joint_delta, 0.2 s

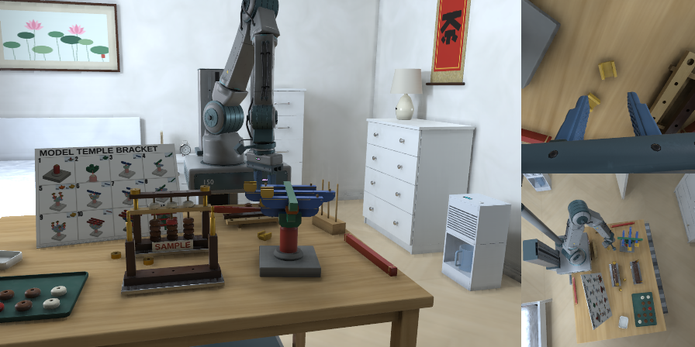R joints -37 22 -25 143 35 21 41, 350 82 907, -2 4 -100, -88 -48 0, 45. Torso joints 561. Base. Camera 1556 -215 1217, -95 22 -20, 23 97 1

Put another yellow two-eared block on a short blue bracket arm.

R591566613505570404390504 B500500500
